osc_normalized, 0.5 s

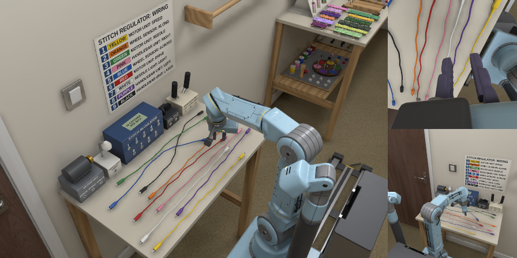R 388 -88 1003, 8 -15 -99, -88 -48 0, 23. Base. Camera -134 749 1939, 44 -59 -67, -80 -59 -1

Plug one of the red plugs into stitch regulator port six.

[0.168, -0.323, -0.201, -0.128, -0.042, -0.494, 0.36, 0.000, 0.000, 0.000]
